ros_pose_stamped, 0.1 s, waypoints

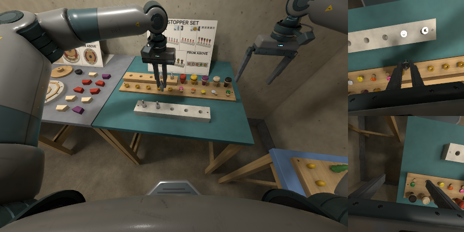R 567 -357 149, 0 1 -100, 13 99 1, 128. L 597 57 102, 1 0 -100, 13 99 1, 21. Base. Camera 129 -2 470, 59 0 -80, 0 -100 0
right_pose: {position: {x: 0.5668, y: -0.3566, z: 0.1485}, orientation: {x: 0.063, y: 0.998, z: 0.003, w: 0.002}}
right_gripper: {position: 0.1280}
left_pose: {position: {x: 0.5968, y: 0.0567, z: 0.1017}, orientation: {x: 0.067, y: 0.998, z: 0.002, w: 0.005}}
left_gripper: {position: 0.0214}
base: {forward: 0.0000, left: 0.0000, turn_left: 0.000}

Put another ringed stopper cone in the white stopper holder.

right_pose: {position: {x: 0.5665, y: -0.3563, z: 0.1484}, orientation: {x: 0.063, y: 0.998, z: 0.003, w: 0.002}}
left_pose: {position: {x: 0.5016, y: 0.0121, z: 0.0967}, orientation: {x: 0.064, y: 0.998, z: 0.001, w: -0.002}}
left_gripper: {position: 0.0004}
base: {forward: -0.0002, left: -0.0002, turn_left: 0.000}
